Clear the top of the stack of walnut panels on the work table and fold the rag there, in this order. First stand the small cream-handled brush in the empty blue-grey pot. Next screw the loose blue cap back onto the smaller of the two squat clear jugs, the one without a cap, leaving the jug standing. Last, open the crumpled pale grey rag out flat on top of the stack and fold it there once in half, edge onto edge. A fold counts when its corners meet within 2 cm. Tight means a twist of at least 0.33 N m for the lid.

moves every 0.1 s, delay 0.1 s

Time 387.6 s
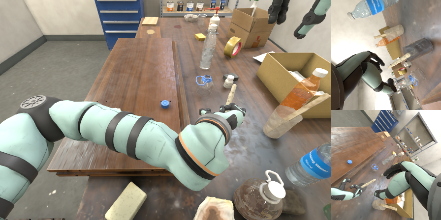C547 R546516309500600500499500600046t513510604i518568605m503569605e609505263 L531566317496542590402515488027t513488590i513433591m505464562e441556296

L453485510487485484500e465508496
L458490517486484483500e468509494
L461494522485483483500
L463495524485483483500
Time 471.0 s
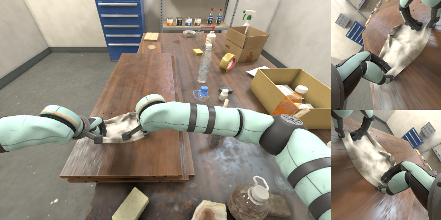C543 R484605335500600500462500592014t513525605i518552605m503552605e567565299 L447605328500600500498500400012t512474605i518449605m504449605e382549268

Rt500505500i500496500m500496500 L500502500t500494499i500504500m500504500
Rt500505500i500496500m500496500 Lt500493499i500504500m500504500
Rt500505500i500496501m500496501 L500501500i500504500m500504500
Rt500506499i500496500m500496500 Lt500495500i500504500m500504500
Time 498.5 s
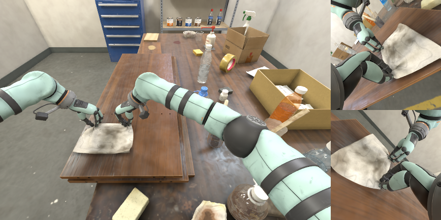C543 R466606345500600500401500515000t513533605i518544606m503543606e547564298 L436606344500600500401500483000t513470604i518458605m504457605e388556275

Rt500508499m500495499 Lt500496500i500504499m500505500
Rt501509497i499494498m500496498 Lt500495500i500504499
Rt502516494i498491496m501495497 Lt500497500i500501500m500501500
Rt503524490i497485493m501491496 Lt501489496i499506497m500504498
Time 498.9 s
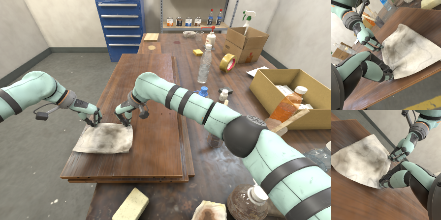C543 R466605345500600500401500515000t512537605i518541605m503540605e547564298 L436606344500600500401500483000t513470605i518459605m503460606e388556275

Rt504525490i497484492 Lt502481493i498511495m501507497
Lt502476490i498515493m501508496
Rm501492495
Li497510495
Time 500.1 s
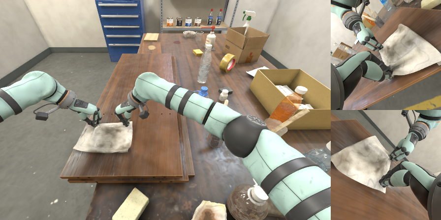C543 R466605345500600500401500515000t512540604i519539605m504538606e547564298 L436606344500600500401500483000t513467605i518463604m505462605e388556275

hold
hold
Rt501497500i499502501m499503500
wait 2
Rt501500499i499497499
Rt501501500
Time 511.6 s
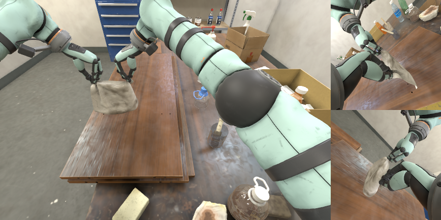C543 R474563356500600500401500514000t510541602i518536602m504547607e535536295 L446563354500600500401500484000t513467605i518463604m505462605e402538286

hold
hold
hold
hold
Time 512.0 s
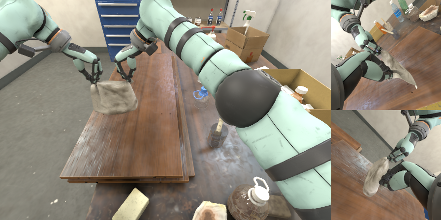C543 R474563356500600500401500514000t510541602i518536602m504547607e535536295 L446563354500600500401500484000t513467605i518463604m505462605e402538285

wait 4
R503507497 L501506500e503501503
R503516498 L501515502
R503523499500501501500 L501522504
R502526498501501501500 L501526503
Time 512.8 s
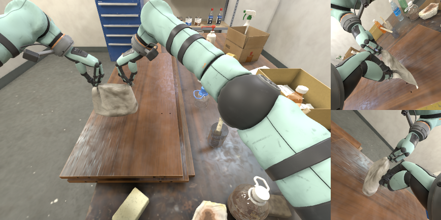C543 R474569356500600500401500515000t510541602i518536602m504547607e539541297 L446570355500600500401500484000t513467605i518463604m505462605e402540286

R502526495502500500500e515519505 L501526498502499501500
R502524490503500500500e519519505 L501524492503499501500
R502521484503500500500 L501520486503500500500
R502518480503500501500 L501517481504500500500
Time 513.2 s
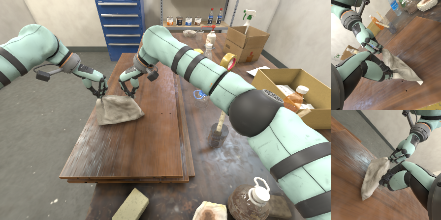C543 R474581353500600504401500515000t510541602i518536602m504547607e548550299 L446582353499600503401500483000t513467605i518463604m505462605e397546282

R502516478503500501500 L501516478504500500500
R502515477503500500500 L501515478503500500500
R502514477503500500500 L501514477503500500500
R501513476503500500500 L502513476503500499500
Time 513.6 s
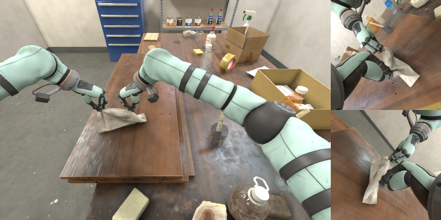C543 R474589343500600510401498515000t510541602i518536602m504547607e559557300 L446589344499600509401501483000t513467605i518463604m505462605e388549274

R501513476502500500500 L502512476503501499500
R502513477502500500500 L501512477502501500500
R502512478502499500500 L501512478502500500500
R501510479502499501500 L502511478502500500500
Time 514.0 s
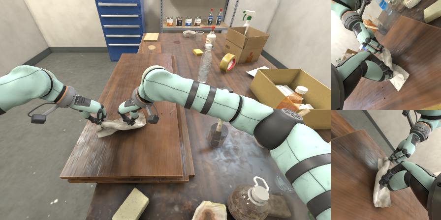C543 R474595334500599514401498515000t510541602i518536602m504547607e565562299 L446595334500599514401502483000t513467605i518463604m505462605e381550267

R501510479502500500500 L501509479502500500500
R501509480502500500500 L501508480502500500500
R501507481502500500500 L501507481502500500500e493497488
R502506481502500500500 L501507482502500500500e494496489
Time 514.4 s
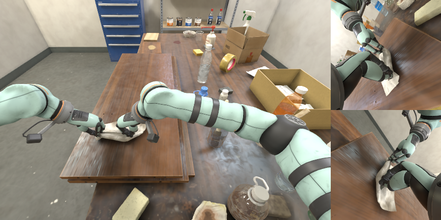C543 R474600325500598518401497515000t510541602i518536602m504547607e568565299 L446600325499598518401502483000t512467605i518463604m505462605e377549260

R502506481502500500500 L501506482
R501506482 L501506482501501500500
R501504485501500500500 L501505485
R501503489e502501500 L501502488501500500500
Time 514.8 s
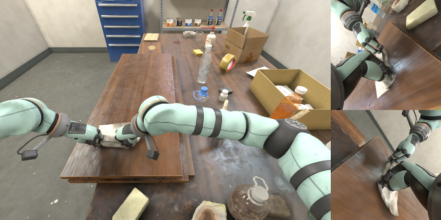C543 R474603318500598520401496515000t510541602i518536602m504547607e570567298 L446603319500598520401503484000t511464604i518463604m505463605e375548255

R501501494 L501500493
R501499497501500500500 L501499497
hold
hold
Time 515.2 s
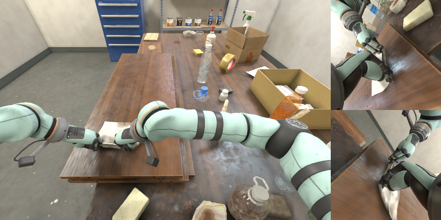C543 R474604317500598521401496515000t510541602i518536602m504547607e570567298 L446604317500598520401503484000t511464604i518463604m505463605e374547254

hold
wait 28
R502493501499499500500 L502493500499500500500
R503488503497499500500 L503487502498500500500
R504484506495500500500 L504483506496500500500
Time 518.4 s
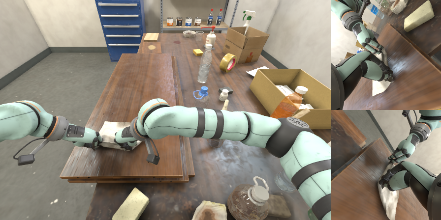C543 R475601318500598519401497514000t510541602i518536602m504547607e570565298 L447601317500598519401503484000t511464604i518463604m505463605e375547255

R504482510495500500500 L505481510495500500500
R505482514494500500500 L506483516494500500500
R506485518493501500500 L506486520493501500500
R505490522493501500500 L506490522493501500500
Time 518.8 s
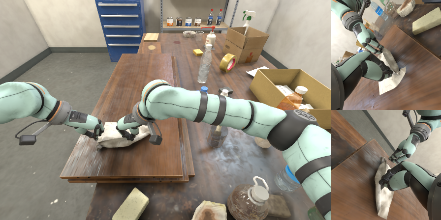C543 R477595324500600509401498515000t510541602i518536602m504547607e570560299 L449594324500600509401502484000t511464604i518463604m505463605e379548263

R505493523493501500500 L505494523493501501500
R505498522493502500500 L505498523494502501500t502495498i499500500m499497500
R505502521494502500500 L505502522495502500500t501499499i500497501m498495501
R504505519495502500500 L504505520495501500500t500501500i501496501m498495501
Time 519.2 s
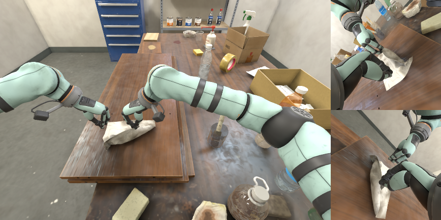C543 R478594334500600498402500517000t510541602i518536602m504547607e566560299 L451594334500600498401500487000t511465604i518460605m504461605e387551274

R504507517496502500500 L504507518496501500500t500498499i501500500
R503509515497502500500 L503509515497501500500i501500500m500499500
R502510512498501500500 L502509513498500501500t501498499
R502510510 L502509510499500501500t501498499
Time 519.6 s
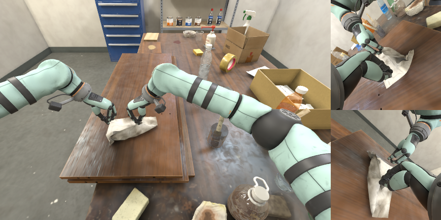C543 R479599341500600492402502519000t510541601i518536602m504547607e562562299 L452598342500600492401499488000t511466604i519460605m503458605e394554281

R501510507499500500500 L501510507i500499500m500501500
R501508505 L500509505500500500500
R501506503 L501506504
R501503501 L501502502m500501499
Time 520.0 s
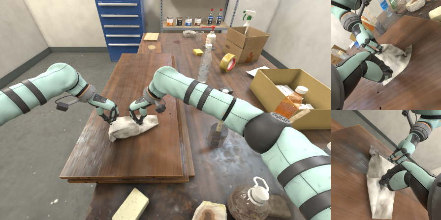C543 R479603344500600491402502519000t511541601i518536602m504547607e559564299 L452603345500600491401499489000t510466604i518461604m503458606e397557283

L501500499
hold
hold
Lm501501500
hold
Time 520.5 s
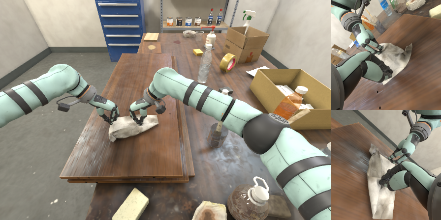C543 R479603344500600491402502519000t511541601i518536602m504547607e559564299 L452603345500600491401499489000t510466604i518461604m503459605e397557283

hold
R501497498
hold
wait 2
L499492499t501499499i501496501m500499499
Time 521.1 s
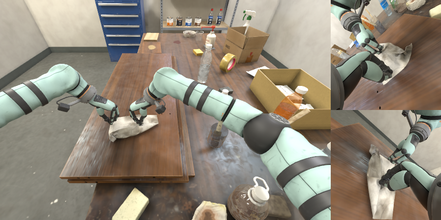C543 R479603344500600491402502519000t511541601i518536602m504547607e559564299 L452603345500600491401499489000t510466604i518461604m504459605e397557283

L497485499t501507500i502489502m499492500
L496479497t501515500i501480502m500486501e499487500
L497475493t501517500i501478501m500486500
L503478484502499500500t500512500m500487500
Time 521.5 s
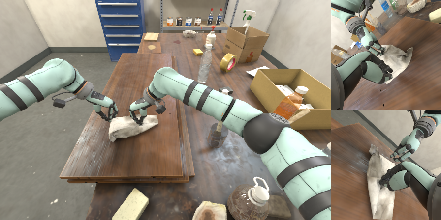C543 R479603344500600491402502519000t511541601i518536602m504547607e559564299 L450597344500600492401499489012t511475604i519450607m503449606e395552282

L508484475504498500500i499492499
R501498499 L511489471504498500500t501501500
L512494471504499500500t501500501
L511499475503499500500
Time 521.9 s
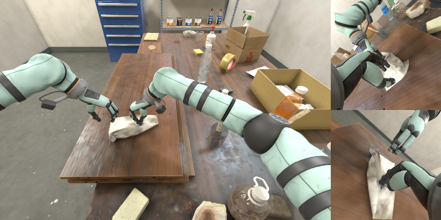C543 R479603344500600491402502519000t511541601i518536602m504547607e559564299 L453591334499600497401499486031t512483604i519439606m503439605e387548274

L510503478
L508505483500500499500t501499500i499501499
L506504488
L503502494500500500500
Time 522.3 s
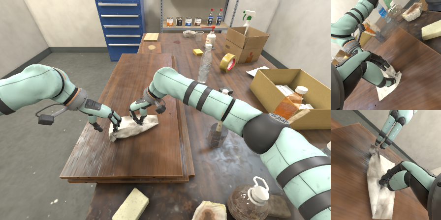C543 R479603344500600491402502519000t511541601i518536602m504547607e558564299 L457593326500600500401500485031t512483604i518439605m503439605e384548271

hold
hold
L501504499
L501509500
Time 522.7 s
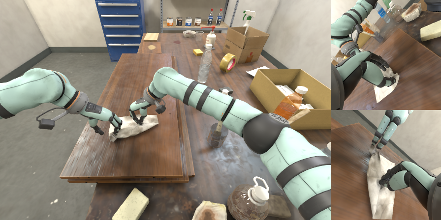C543 R479603344500600491402502519000t511541601i518536602m504547607e559564299 L457594325500600500401500485030t513482604i518440605m503439605e384549271

L500514500
L500517500
L501514501
L501510500
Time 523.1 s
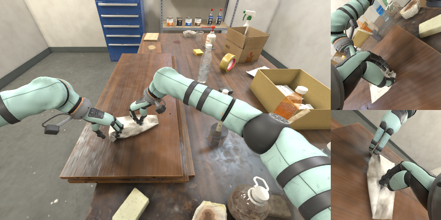C543 R479603344500600491402502519000t511541601i518536602m504547607e559564299 L457601326500600500401500485030t513482604i518440605m503439605e385553271

L501505499
hold
hold
hold
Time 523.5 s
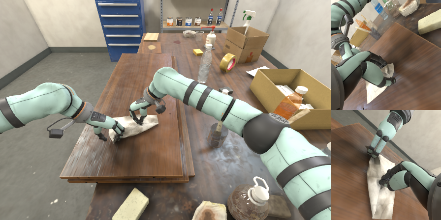C543 R479603344500600491402502519000t511541601i518536602m504547607e559564299 L457603326500600500401500485030t513482604i518440605m503439605e385554271

Lt500496500i500504500m500505500
hold
Lt500496500m500505500
Lt500496500i500503500m500505500
Li500503500m500505500
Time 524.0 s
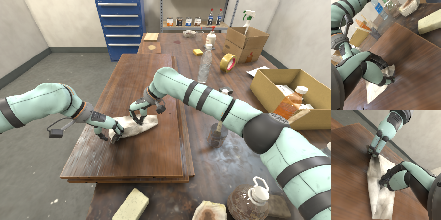C543 R479603344500600491402502519000t511541601i518536602m504547607e559564299 L457603326500600500401500485021t513478604i518444605m503445605e385554271

Lt500497500i500504500m500505500
Lt500497500m500505500
Lt500496500i500504500m500505500
Lt500496500i500504500m500505500
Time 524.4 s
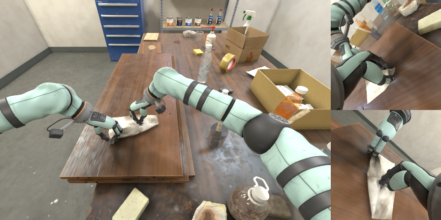C543 R479603344500600491402502519000t511541601i518536602m504547607e559564299 L457603326500600500401500485012t513474604i517448605m503451605e385554271

Lt500496500m500506499
Lt500496500i500504500m500506500
Lt500496500i500504500m500505500
Lt499496500i500504500m500505500
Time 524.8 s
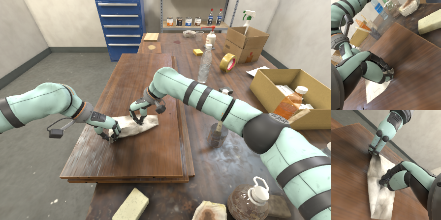C543 R479603344500600491402502519000t511541601i518536602m504547607e559564299 L457603326500600500401500485002t513470604i517452605m503457606e385554271

Lt499496500i500504500m500505500
Lt500496500i500504500
Lt500495500i500504500
Lt500493500i500505500
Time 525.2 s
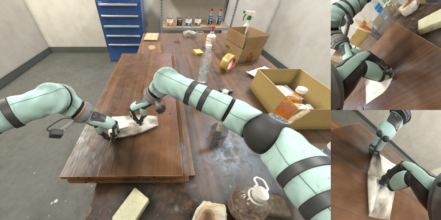C543 R479603344500600491402502519000t511541601i518536602m504547607e559564299 L457603326500600500401500485000t513468605i518456606m503460607e385554271

Li500505499
Lt500492498i500503499
Lt500486496i499508497m501506497
Lt501478492i498513494m501508495
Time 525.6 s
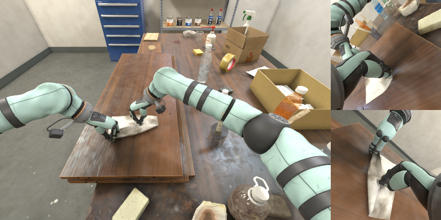C543 R479603344500600491402502519000t511541601i518536602m504547607e559564299 L457603326500600500401500485000t513467606i518458606m503460607e385554271

Lt502472489i498516493m501510494
hold
hold
hold
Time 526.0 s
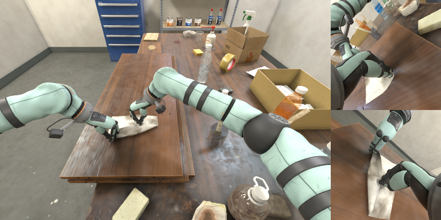C543 R479603344500600491402502519000t511541601i518536602m504547607e559564299 L457603326500600500401500485000t512465606i518460605m506459607e385554271

hold
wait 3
R501492497501501500500 L499491501
R501485496502501500500 L497484503500501500500
R501479496503501500500 L495477504
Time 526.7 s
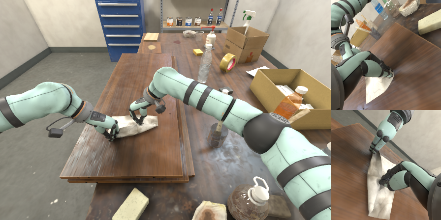C543 R479601344500600492402502520000t511541601i518536602m504547607e560562299 L456601327500600500401500485000t512465606i518460605m506459607e385552271

R501475495504501500500 L494473505500501500500
R501472495504502500500 L494471507500502500500
R500471497503502500500 L494470509
R500470499502502500500 L493468512e507486508
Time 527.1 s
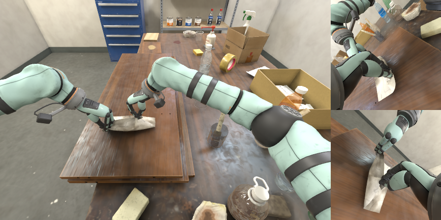C543 R479590343500600498403501523000t511541601i518536602m504547607e562556300 L453590330500600500401500488000t512465606i518460605m506459607e386548272

R500468501501502500500 L493468515500501501500
R499467503501502500500 L494468517
R499466505501503500500 L494467518
R499466505500503500500 L494468519
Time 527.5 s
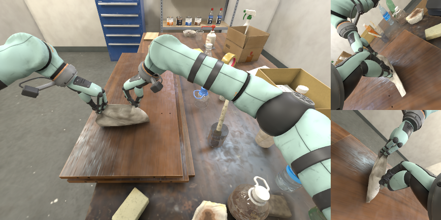C544 R478576344501600500403501526000t511541601i518536602m504547607e560547300 L450576337500600499401500489000t512465606i518460605m506459607e390541276

R499467504500502500500 L494469518
R500472504500502500500 L495473515
R501478503 L497479511
R501487501 L499488505
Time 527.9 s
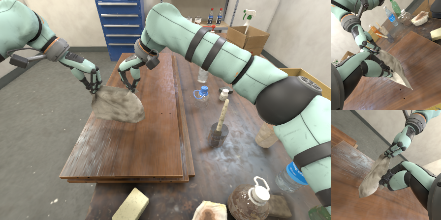C544 R478564346501600499404501529000t511541601i518536602m504547607e556540300 L447564345500600499401500489000t512465606i518460605m506459607e396537281

R501495499501501501500
L500498499
R501499498500500500500
hold
